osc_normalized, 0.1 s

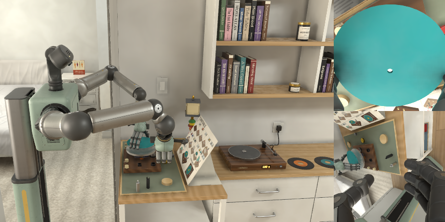R 539 -286 335, 7 61 -79, -9 -78 -61, 50, tips 0 -35 145, 23 33 147, 0 33 147, -23 33 146. L 474 290 126, -1 -2 -100, 51 86 -2, 126, tips 0 94 132, 23 -90 136, 0 -91 135, -23 -89 136. Base. Camera 367 -1552 954, 13 94 -32, 99 -14 2

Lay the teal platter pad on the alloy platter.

[0.000, 0.000, 0.000, 0.000, 0.000, 0.000, 0.20, 0.000, 0.000, 0.000, 0.000, 0.000, 0.000, 0.000, 0.000, 0.000, 0.000, 0.000, 0.000, 0.002, -0.001, -0.021, 0.000, 0.000, 0.000, -1.00, 0.000, 0.000, 0.000, 0.000, 0.000, 0.000, 0.000, 0.000, 0.000, 0.000, 0.000, 0.000, 0.000, 0.000, 0.000]
